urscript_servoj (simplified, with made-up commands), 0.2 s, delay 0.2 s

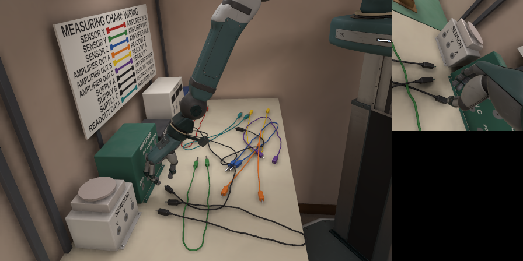R joints 10 82 71 -10 -13, 704 -107 60, 0 -14 -99, 100 1 -1, 25, tips 15 27 124, 24 67 125, 7 67 125. Torso joints 848. Base. Camera 843 630 567, -30 -85 -44, -92 37 -9
servoj([0.1751, 1.4225, 1.2332, -0.1670, -0.2341])
rq_move(187)
set_thumb([0.015, 0.027, 0.124])
set_index([0.024, 0.067, 0.125])
set_middle([0.007, 0.067, 0.125])
set_torso([0.848])
set_base([0.000, 0.000, 0.0000])

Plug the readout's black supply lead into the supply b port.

servoj([0.1776, 1.4547, 1.2227, -0.1923, -0.2247])
rq_move(184)
set_thumb([0.015, 0.026, 0.124])
set_middle([0.007, 0.068, 0.125])
